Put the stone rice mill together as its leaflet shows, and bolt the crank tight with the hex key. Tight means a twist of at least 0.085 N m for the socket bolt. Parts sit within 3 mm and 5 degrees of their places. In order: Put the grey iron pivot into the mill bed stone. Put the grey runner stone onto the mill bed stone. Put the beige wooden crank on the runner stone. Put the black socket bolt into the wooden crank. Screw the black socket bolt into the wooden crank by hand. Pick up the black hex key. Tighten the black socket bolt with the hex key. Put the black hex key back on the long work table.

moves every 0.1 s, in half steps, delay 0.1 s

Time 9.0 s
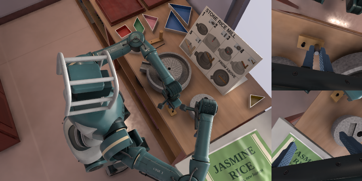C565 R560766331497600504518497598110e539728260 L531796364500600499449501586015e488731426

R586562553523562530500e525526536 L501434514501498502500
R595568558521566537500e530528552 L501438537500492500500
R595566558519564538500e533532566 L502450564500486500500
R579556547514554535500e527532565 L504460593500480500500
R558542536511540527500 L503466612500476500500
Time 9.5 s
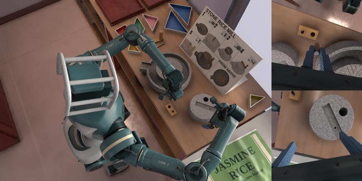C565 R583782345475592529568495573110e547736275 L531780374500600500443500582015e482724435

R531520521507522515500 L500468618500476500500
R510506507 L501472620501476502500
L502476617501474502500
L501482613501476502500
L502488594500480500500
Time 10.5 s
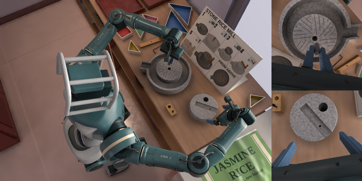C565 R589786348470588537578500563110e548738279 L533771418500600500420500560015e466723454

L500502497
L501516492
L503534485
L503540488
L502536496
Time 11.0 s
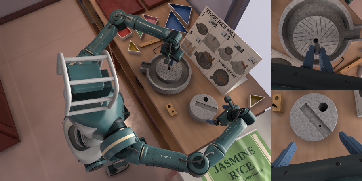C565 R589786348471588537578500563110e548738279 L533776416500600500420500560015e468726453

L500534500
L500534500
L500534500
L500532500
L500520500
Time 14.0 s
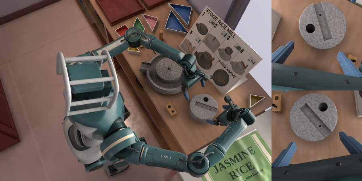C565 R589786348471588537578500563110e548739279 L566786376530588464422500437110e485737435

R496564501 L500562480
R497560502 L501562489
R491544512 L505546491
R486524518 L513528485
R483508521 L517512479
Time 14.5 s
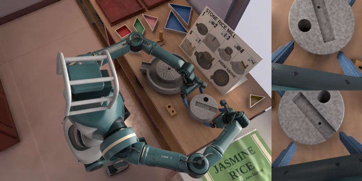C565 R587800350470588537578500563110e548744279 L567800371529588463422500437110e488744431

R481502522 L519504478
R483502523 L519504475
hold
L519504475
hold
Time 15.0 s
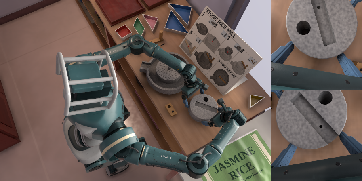C565 R586801350473590535578500562110e548744278 L567801371527590465422500438110e489744429

R484498525 L519500475
R484480522 L517482477
R484456522 L517458479
R478428527506500505500 L510428487494500492500
R466410538506504505500 L499408498493504490500
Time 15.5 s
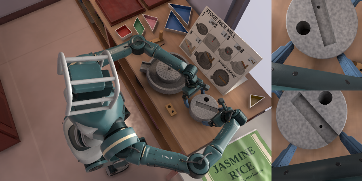C565 R587798350473590534579500562110e548742278 L568798371525591466421499438110e489741429

R449418555506510505500 L488414517491510492500
R437432569508516504500 L477428533491516492500
R429438578508520504500e497468502 L469436542491518492500
R425440580510520503500 L467438543491520492500
R425442580511522504500 L465442542490522493500e464484548
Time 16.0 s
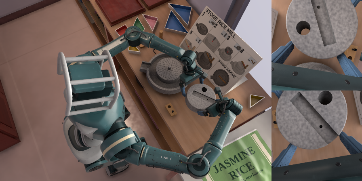C565 R576783361478590537586501550110e547734277 L561783384521591463414499450110e481736441

R425446583511522504500 L465446542491522495500
R425448586510522503500 L462450542491522495500
R425452586511522501500 L460454540491522495500
R425454586511524501500 L459458542491524495500
R426456587511526501500e496460541 L458460540489526496500
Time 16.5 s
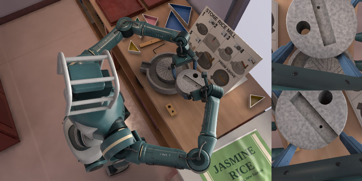C565 R559775377486591540595501531110e547727284 L550775403513590460405500468110e471734453

R427460589513526500500e494458548 L458464540489526496500
R429464588513526500500e491460555 L456470539490526497500
R430468589513526500500e489460561 L455474537490526497500
R433468590514526499500 L454476535489526499500
R441470581514524499500 L460478526489524499500
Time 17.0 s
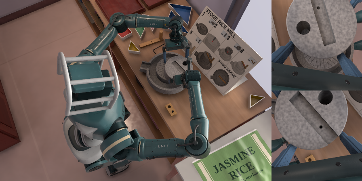C565 R541771395495591541600501510110e544716299 L539770422504590457400500490110e462735460

R457472569514518499500 L468482514490520500500
R477474548513512497500 L482484493
R493474533515506496500 L492484476
hold
hold
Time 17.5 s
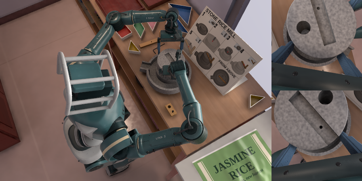C565 R533771403499591541600501500110e543713306 L534770430500590457400500500110e460735462

hold
R501486524 L496498468
R501498524 L496510468
R501504524 L497516470
R501504524 L497514470
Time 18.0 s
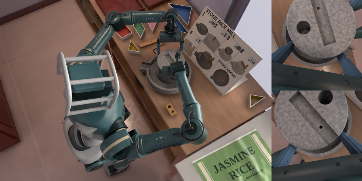C565 R533774403499591541600501500110e543714306 L534773430500590457400500500110e459737463

R501504524 L497514467
R503504523 L497514467
R503502523 L497514467
R501502522513502497500 L497512467
R501504522 L499506466
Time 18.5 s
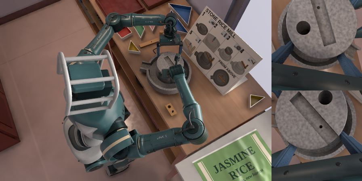C565 R533779403500590543600500500110e544716306 L533779431501590457400501499110e458740463

hold
hold
R502504499 L499506488
R503500480 L498502507
R501478479e495484471 L499480511
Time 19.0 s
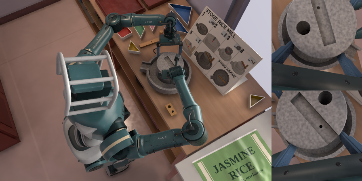C565 R533780402500589546600500500110e545717303 L534779431501589454400501500110e458741463

R501450489 L497450510498498501460
R500438490497500500500 L491436512502488506460
R502444476492498499460 L481444522505474514460
R503480445483494498460 L461484545514446525460e463470518
R503522415475490497460 L443526567522420536460e439480529
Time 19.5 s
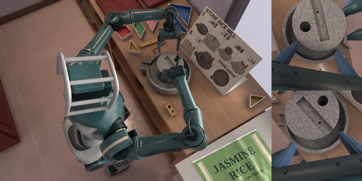C565 R533768396500590543600499501100e542712297 L531768435500590456401494486083e455734465

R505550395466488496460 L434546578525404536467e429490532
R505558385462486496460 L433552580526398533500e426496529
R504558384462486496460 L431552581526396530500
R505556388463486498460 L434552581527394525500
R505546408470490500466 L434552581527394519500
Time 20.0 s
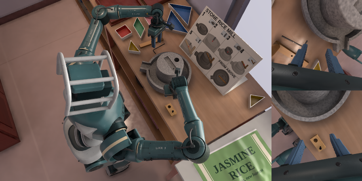C565 R534781368500599514599498513055e543714286 L513781457500598479456482412046e435734472

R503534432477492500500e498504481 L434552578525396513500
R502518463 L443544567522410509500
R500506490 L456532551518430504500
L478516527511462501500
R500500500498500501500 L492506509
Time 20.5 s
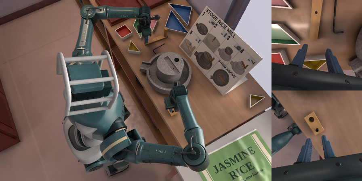C565 R535787356500600501598500518026e542715283 L499792475500600499535499406046e423736474

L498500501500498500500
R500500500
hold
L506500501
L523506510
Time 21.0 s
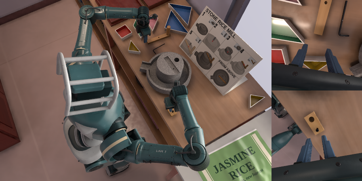C565 R535787356500600500598500518026e543715283 L498793475500600500537500407046e423736474

L544512521e546494495
L559518528
L562522528
L543534520
L523544510
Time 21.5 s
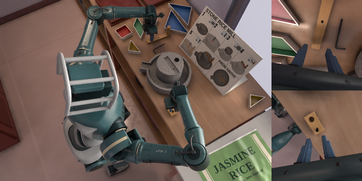C565 R535787356500600500598500518026e543715283 L511797481500600500537500407046e437737472

L508544504
L501536502
L498520501
hold
hold
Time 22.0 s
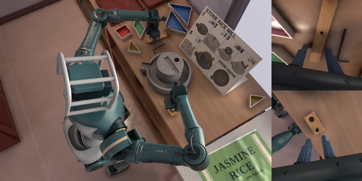C565 R535787356500600500598500518026e543715283 L513806482500600500537500407046e438740472

L500500500501500502460
L500500500501500502460
L502500499500500500460
hold
L500500500
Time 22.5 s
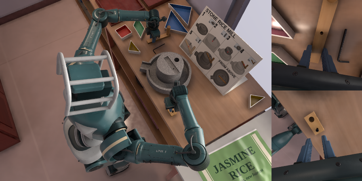C565 R535787356500600500598500518026e543715283 L513806482500600500537500407026e439740472

hold
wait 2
L500476500
L500450497
L504432489500506500500
L507430480500514500500
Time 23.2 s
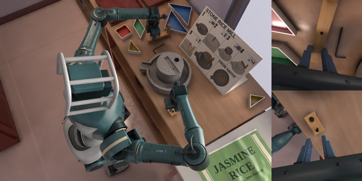C565 R535787356500600500598500518026e543715283 L513797481500600500535500406025e438737472

L517430457500530500500
L522430433500544500500e517466489
L528428415500554500500e526464485
L531426406500560500500e533464480
L533430402498564501500e542466475
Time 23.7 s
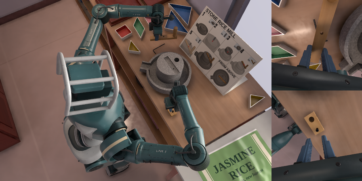C565 R535787356500600500598500518026e543715283 L519778462500600501494501400025e444728468

L533432399497566500500e546468472
L537444394499570498500e551472468
L537458388500572500500e558480463
L538478385500574500500e560484459
L536498389497572500500
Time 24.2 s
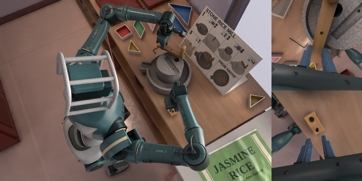C565 R535787356500600500598500518026e543715283 L528765433500600501434501425025e458721459

L530506408497560500500
L522508433500542500500
L510506464500522500500
hold
L501500502
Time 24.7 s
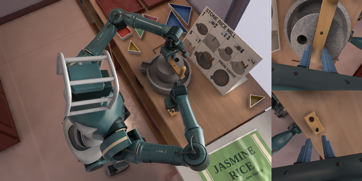C565 R535787356500600500598500518026e543715283 L533766417500600500413500451025e466722453

L501500502499500498500
hold
hold
L498506501504498502500
L500514503505498504500
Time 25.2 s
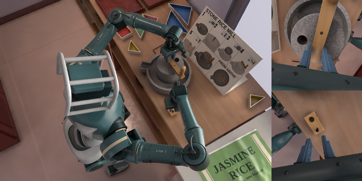C565 R535787356500600500598500518026e543715283 L533767418500600501413500451025e466722453

L500518503
L500516500501500502500
L496512498
L495512496
L496516498
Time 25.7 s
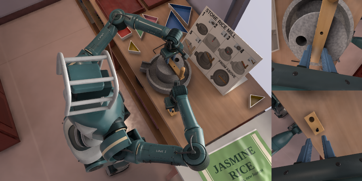C565 R535787356500600500598500518026e543715283 L532770418500600503413501450025e467723453

L498522501
L498524501
hold
hold
L498508501500500500517
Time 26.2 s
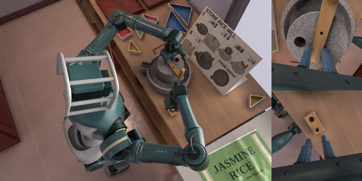C565 R535787356500600500598500518026e543715283 L532772418499600503413500451025e467724453

hold
hold
hold
R501504502 L504502502
R502522506 L502482503
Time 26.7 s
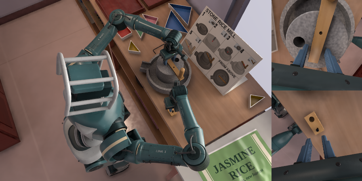C565 R535788356500600500598500518026e543715283 L532772418499600503413500451042e467724454

R504540512 L500460507500496500484
R503548510 L495454524500484500500
R500548507 L491466550500468500500
R500540503 L486496584500446497500
R500532500500500500474 L480520609500430497500
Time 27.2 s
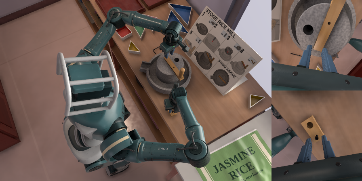C565 R536799358500600500598500518026e545720287 L531765429499600502427501432026e462721456

R500518500 L477534621499424498500e448516540
L477540621499422498500e451516535
L477542618500422497500
L478544615500426497500
L482536595500440500500
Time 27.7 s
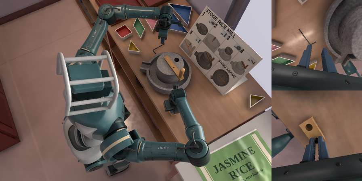C565 R536801358500600500598500518009e546721288 L525775461500600500490500400026e450727466

L487526568500458500500
L494514535502478499500
hold
L500500500500500500500
hold
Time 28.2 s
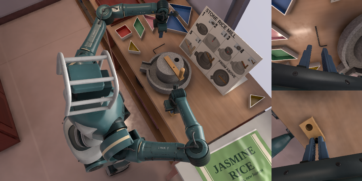C565 R536801358499600500598501518009e546721288 L523779470500600500510500401026e448729467

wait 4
L500500497
hold
hold
hold
R500476500
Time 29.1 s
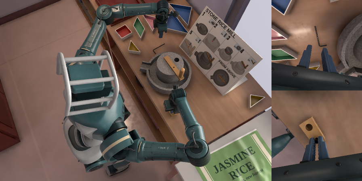C565 R536801358499600500598501518009e546721288 L523779470500600500510500401026e448729467

R500448503e488472491
R500432507500496500500e486464495
R501428517500490500500
R502422536500480500500
R503414556500470500500
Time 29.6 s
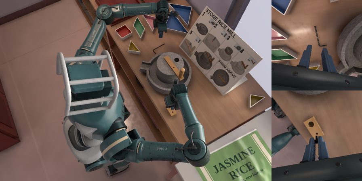C565 R536786361500600500597500523009e543714288 L523778470500600500510500401026e448729467

R502406572500462500500
R503402579500456500500
R503402583500454500500
R503404586502454499500e473472584
R503412589502452499500
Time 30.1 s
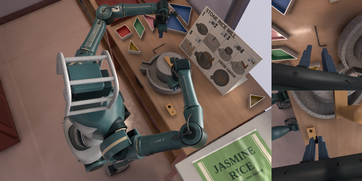C565 R536760381499600500582501558009e539706308 L523779470500600500510500401026e448729467

R502430594502448499500
R503490599500446500500
R503548596500448500500
R505568575502460499500
R503556550502474499500
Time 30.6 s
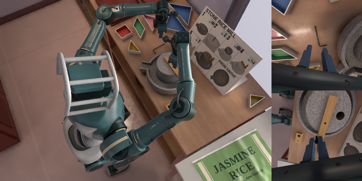C565 R537755405499600499547501589009e533712333 L523779470500600500510500401026e448729467

R502532526502486499500 L500498500
hold
hold
hold
hold
